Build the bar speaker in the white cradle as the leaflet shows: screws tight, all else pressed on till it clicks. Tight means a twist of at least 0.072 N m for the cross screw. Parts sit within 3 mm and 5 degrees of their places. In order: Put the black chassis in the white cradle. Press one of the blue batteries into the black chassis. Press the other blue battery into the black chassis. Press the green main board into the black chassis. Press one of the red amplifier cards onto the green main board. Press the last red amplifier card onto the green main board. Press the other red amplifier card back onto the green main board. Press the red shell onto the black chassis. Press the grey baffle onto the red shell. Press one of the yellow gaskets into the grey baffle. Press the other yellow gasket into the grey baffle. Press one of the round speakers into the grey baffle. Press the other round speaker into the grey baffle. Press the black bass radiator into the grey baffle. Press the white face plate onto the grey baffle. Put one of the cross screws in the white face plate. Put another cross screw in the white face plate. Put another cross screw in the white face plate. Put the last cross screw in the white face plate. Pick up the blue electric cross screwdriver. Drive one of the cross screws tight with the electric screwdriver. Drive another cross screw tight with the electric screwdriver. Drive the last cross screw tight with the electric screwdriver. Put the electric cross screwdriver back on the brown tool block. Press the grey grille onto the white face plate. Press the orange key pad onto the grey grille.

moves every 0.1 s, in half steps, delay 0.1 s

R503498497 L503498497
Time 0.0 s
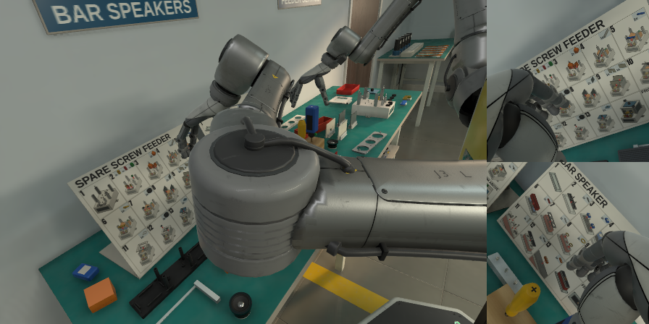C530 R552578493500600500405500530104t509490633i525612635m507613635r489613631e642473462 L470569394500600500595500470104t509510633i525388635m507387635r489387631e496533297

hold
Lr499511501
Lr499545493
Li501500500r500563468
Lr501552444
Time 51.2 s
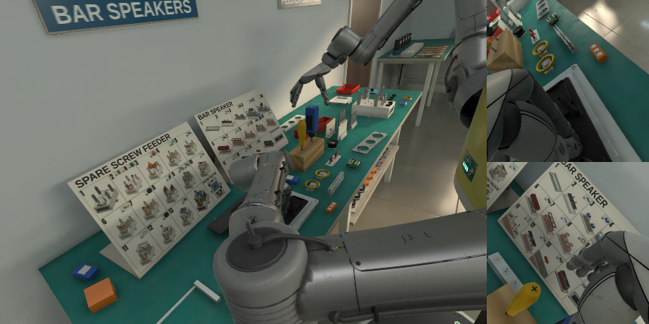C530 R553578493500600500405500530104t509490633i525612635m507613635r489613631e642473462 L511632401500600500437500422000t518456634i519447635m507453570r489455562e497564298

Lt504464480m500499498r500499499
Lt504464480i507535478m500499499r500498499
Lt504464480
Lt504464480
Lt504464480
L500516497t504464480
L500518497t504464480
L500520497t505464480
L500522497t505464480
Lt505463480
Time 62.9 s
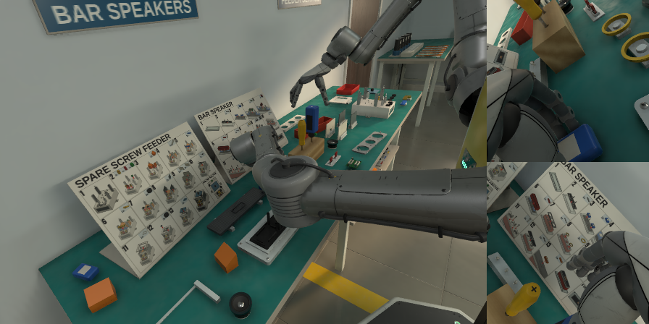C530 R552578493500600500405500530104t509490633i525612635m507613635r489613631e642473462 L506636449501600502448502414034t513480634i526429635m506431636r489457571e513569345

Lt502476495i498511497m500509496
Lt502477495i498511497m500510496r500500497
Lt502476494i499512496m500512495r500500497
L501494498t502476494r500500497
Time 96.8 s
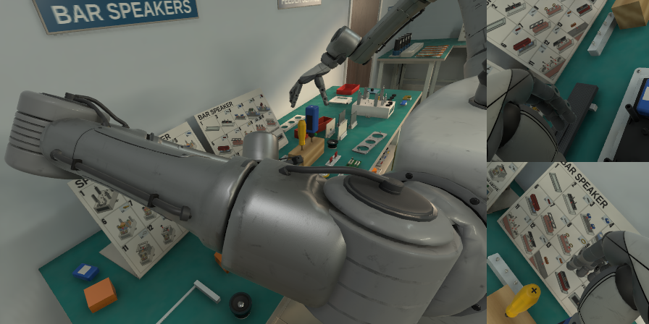C530 R552578493500600500405500530104t509490633i525612635m507613635r489613631e626483430 L493613396500600502523502403050t513482634i526416635m507416636r489457571e430527325

L440494432499508502500e495414424
L442494430499508502500e525368447
L439490427497508500500e527378439
L434490421496508499500e513422416
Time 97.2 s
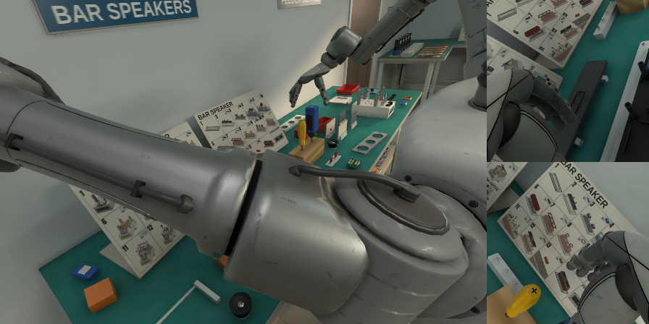C530 R552578493500600500405500530104t509490633i525612635m507613635r489613631e626483430 L480611381500600502517502401050t513482634i526416635m507416636r489457571e432507309

L430492420496508499500e498464390
L428494424498510499500e491500367
L426494427498510499500e493522353
L423494430497508500500e503530354
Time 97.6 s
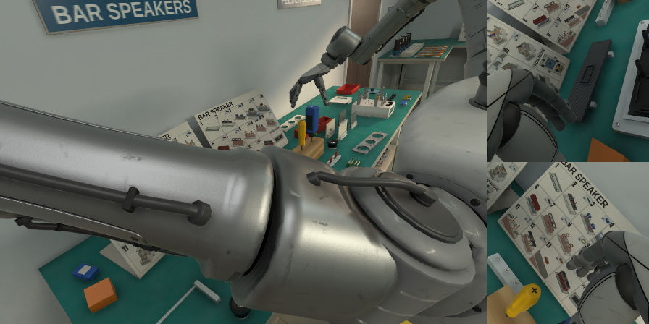C530 R552578493500600500405500530104t509490633i525612635m507613635r489613631e626483430 L465610364501600501509501400050t513482634i526416635m507416636r489457571e431506279

L422494434499508502500e515528364
L418494439499510502500e525522384
L413494445499514502500e528514407
L412496452497516500500e524506436
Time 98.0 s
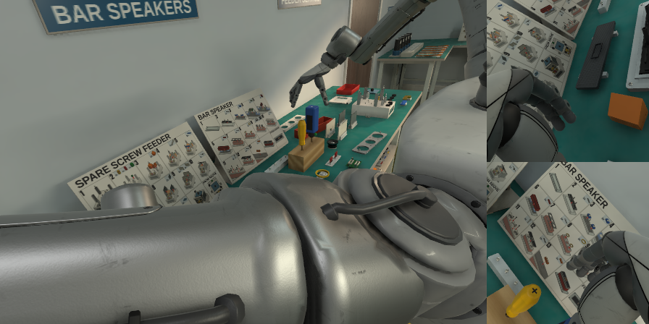C530 R552577493500600500405500530104t509490633i525612635m507613635r489613631e626484430 L447609351501600501501501400050t513482634i526416635m507416636r489457571e436511252

L417498462499514502500e519498463
L421498468499514502500e510490485
L422498471497514503500e504488501
L420498473497512503500e497498503
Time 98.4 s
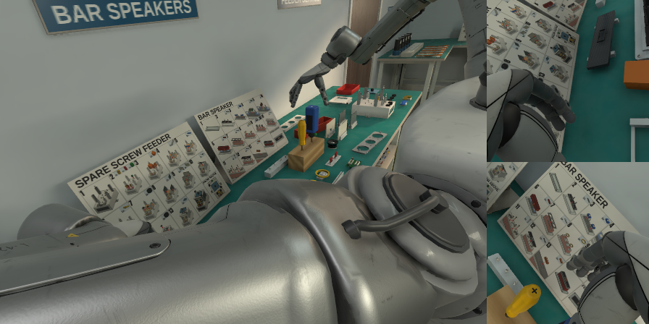C530 R552577493500600500405500530104t509490633i525612635m507613635r489613631e625483430 L429609343501600501491501400050t513482634i526416635m507416636r489457571e439510246

L416498474496512502500e493518502
L409496473497516500500e486526507
L405498478497518500500
L404500488497518500500
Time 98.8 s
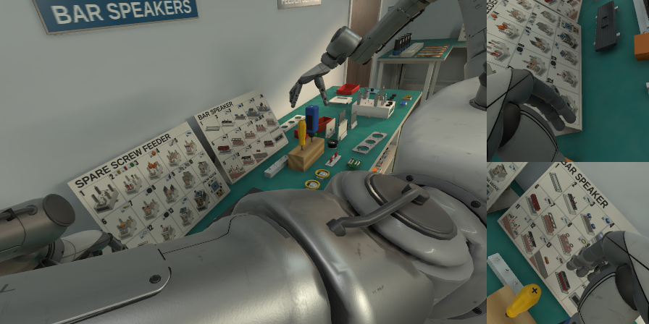C530 R552577493500600500405500530104t509490633i525612635m507613635r489613631e626483430 L409609338500600500481501402050t513482634i525416635m507416636r489457571e437515247

L405502505499516502500
L406504522500512500500
L409508537500508500500
L417510549502504501500
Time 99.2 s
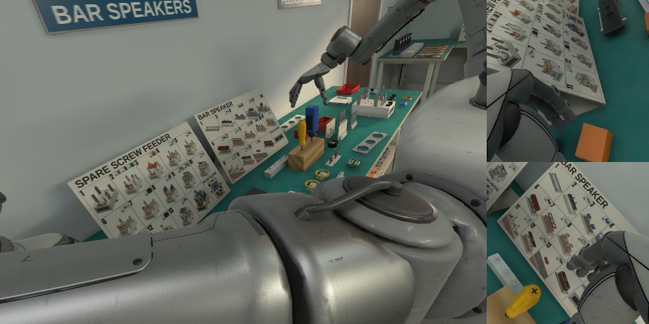C530 R552577493500600500405500530104t509490633i525612635m507613635r489613631e626483430 L389610342501600501471501404050t513482634i525416635m507416636r489457571e429520261

L422510559502504501500e466560584
L425510564500504503500e469574587
L445518569500502503500e475566590
L478528574e484554579
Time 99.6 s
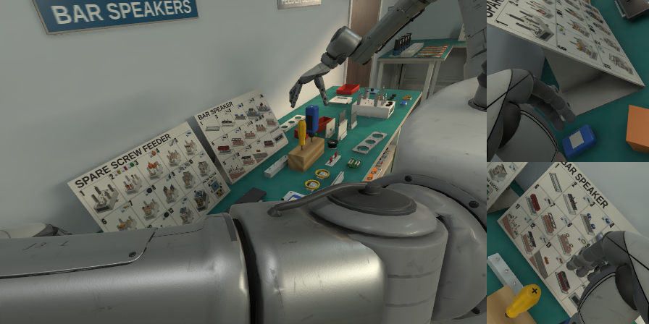C530 R552577493500600500405500530104t509490633i525612635m507613635r489613631e626483430 L373613356502600502468502405050t513482634i525416635m507415636r489457571e423533279

L502536568500500503500e491546562
L512540553
L512540535m500501500
L508544515
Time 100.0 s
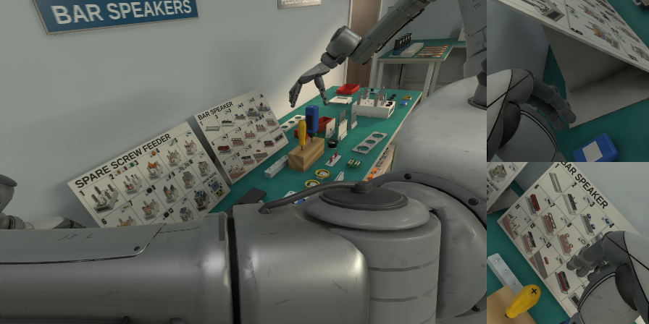C530 R552578493500600500405500530104t509490633i525612635m507613635r489613631e626483430 L374622367501600501468502405050t513482634i525416635m507416636r489457571e422541289

L504538501
L503528497
L503516497
hold
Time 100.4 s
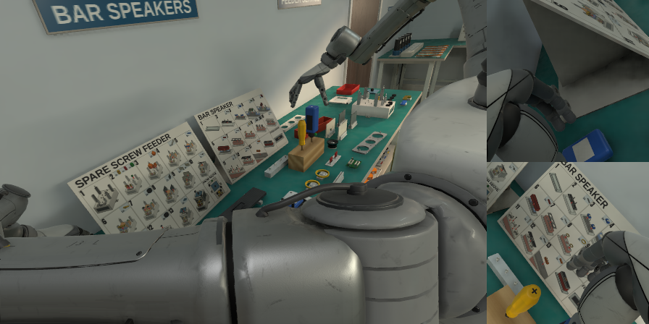C530 R552577493500600500405500530104t509490633i525612635m507613635r489613631e626483430 L374629368501600502468502405050t513482634i526416635m507416636r489457571e422545290

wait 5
L503498500
hold
hold
hold
L503502500i500501500
L503506500t500499500
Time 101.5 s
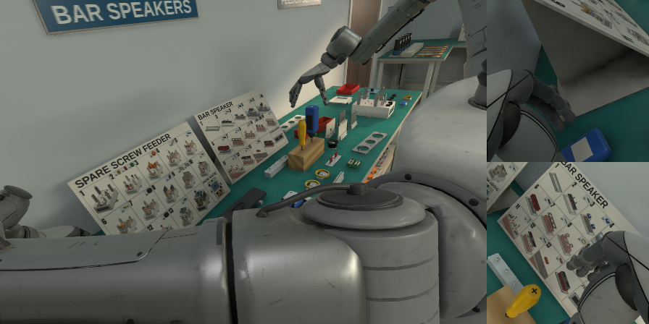C530 R552577493500600500405500530104t509490633i525612635m507613635r489613631e626483430 L374629368501600502468502405050t513482634i526416635m507416636r489457571e422545290

L501512498
L503514497i500501500m500501500
L503516497
L501516498
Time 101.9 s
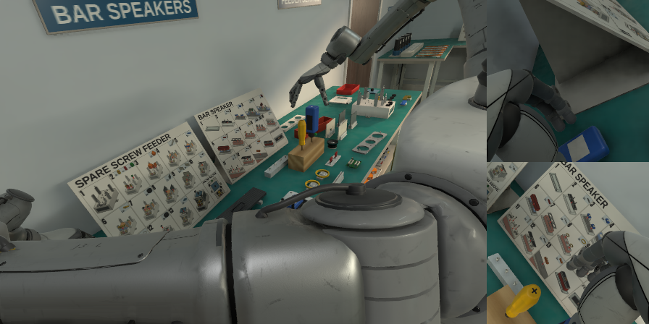C530 R552578493500600500405500530104t509490633i525612635m507613635r489613631e626483430 L374632368501600502468502405049t513482634i525417635m507417636r489457571e422548291

L501514498
L504510498
hold
L501500498
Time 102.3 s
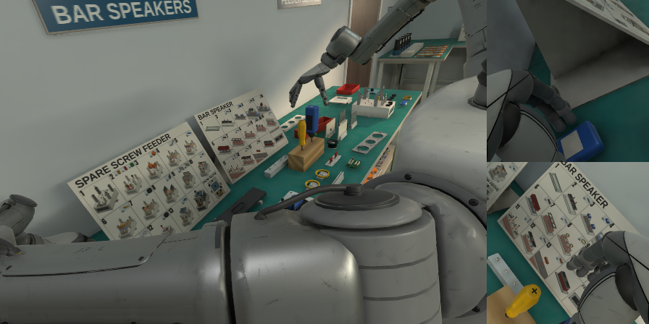C530 R552578493500600500405500530104t509490633i525612635m507613635r489613631e626483430 L374635368501600502468502405048t513482634i525417635m507417635r489457571e422549291

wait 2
R501498498 Lt500498500i500501500m500502500
Lt501495500i500505500m500505500
Lm500505500
Lt501496500i500505500m500505500
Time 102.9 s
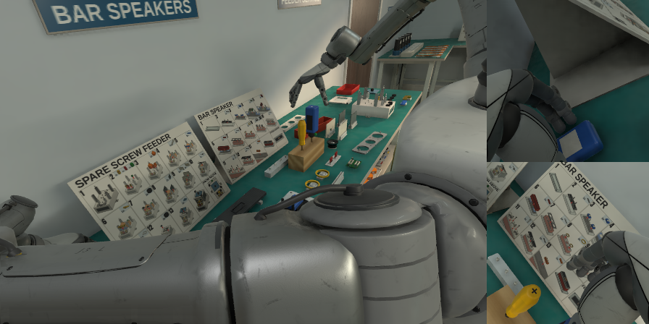C530 R552577493500600500405500530104t509490633i525612635m507613635r489613631e626483430 L374635368501600502468502405042t514479634i525420635m507421636r489457571e422549291

Lt501496500i500505500m500505500
Lt501496500i500505500m500505500
Lt501496500i500505500m500505500
Lt500495499i500502500m500503499
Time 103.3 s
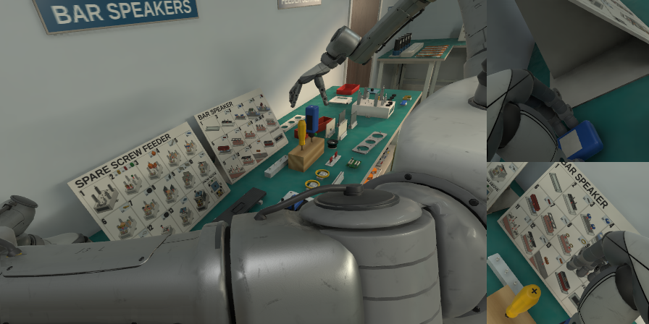C530 R552577493500600500405500530104t509490633i525612635m507613635r489613631e626483430 L374635368501600502468502405033t514475634i526426636m507426636r489457571e422549291

Lt501482496i499508498m500509497r500500498
Lt503470490i498513496m499514494r500500497
Lt503467488i498516495m499516493r500500497
Lt503466488i498517495m499518493r500500497
Lt503467488r500500497
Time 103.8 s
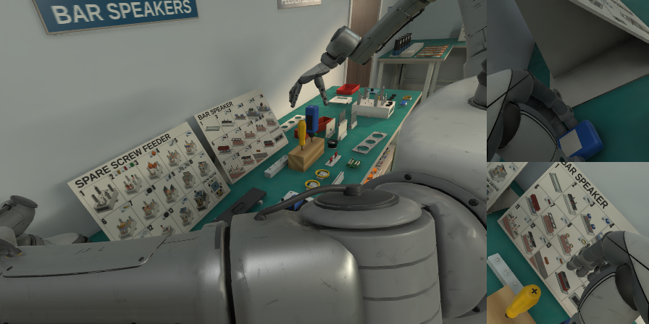C530 R552577493500600500405500530104t509490633i525612635m507613635r489613631e626483430 L374635368501600502468502405030t515473634i525427635m507427635r489457568e422549291

Lt503467488r500500497
Lt503467488r500500497
L503496500t503467488r500499497
L503490500t503467488r500499497
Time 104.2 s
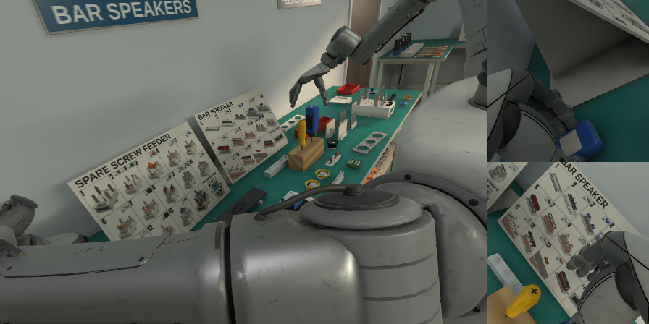C530 R552577493500600500405500530104t509490633i525612635m507613635r489613631e626483430 L374635368501600502468502405030t515473634i525427635m507427635r489456564e422549291

L503482497t503467488e499492510
L503474497t503467488r500499498e501486508
Re493502505 L503464500t503467488
L501456498t503467488r500498499e500480497
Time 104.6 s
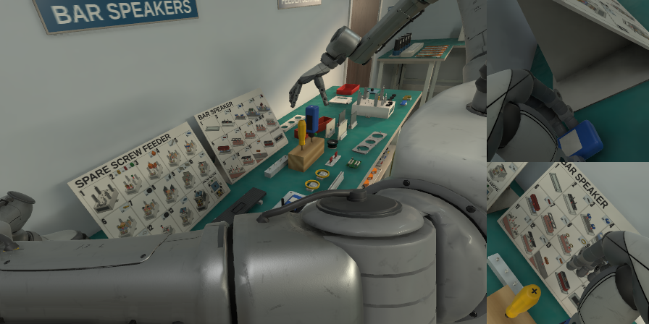C530 R552577493500600500405500530104t509490633i525612635m507613635r489613631e626484429 L374629368500600502468502405030t515473634i525427635m507427635r489455561e422545291

L501446498t503467488
L502448491t503467488
L500438484t503467488
L496442462t503467488
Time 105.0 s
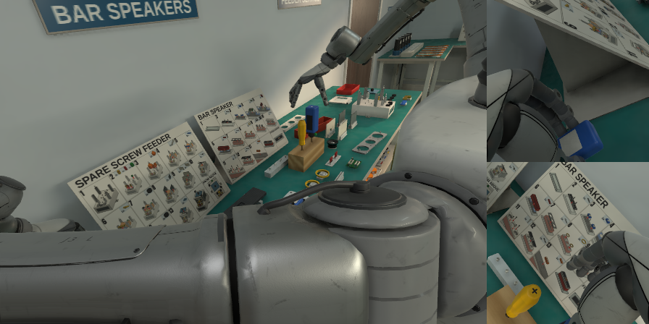C530 R552578493500600500405500530104t509490633i525612635m507613635r489613631e626483430 L374619366500600502468502405030t515473634i525427635m507427635r489453560e422539286

L495452439t503467488
L505464427500498497500t503467488e508472446
L521472425500494497500t503467488e514466432
L541478432500486500500t503467488e522462418
